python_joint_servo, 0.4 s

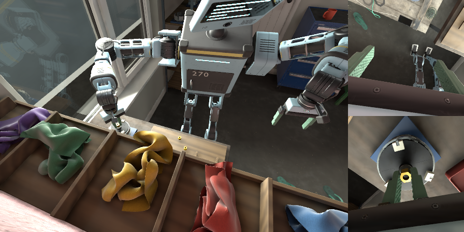R joints 128 76 -121 103 -89 76 -24, 431 -470 933, 0 0 -100, 75 -66 0, 18. L joints -11 127 36 110 120 -80 38, 433 340 1122, 0 0 -100, 0 -100 0, 110. Torso joints 459. Base. Camera 940 -54 1685, -63 -12 -76, -18 98 -1
right.servo_j([2.233, 1.334, -2.106, 1.799, -1.557, 1.333, -0.411])
right.gripper.move(0.018)
left.servo_j([-0.183, 2.219, 0.632, 1.912, 2.091, -1.392, 0.660])
left.gripper.move(0.110)
torso.move(0.459)
base.move(0.000, 0.000, 0.000)

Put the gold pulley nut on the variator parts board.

right.servo_j([2.268, 1.336, -2.126, 1.797, -1.541, 1.340, -1.332])
right.gripper.move(0.012)
left.servo_j([-0.173, 2.218, 0.635, 1.913, 2.093, -1.398, 0.661])
torso.move(0.457)
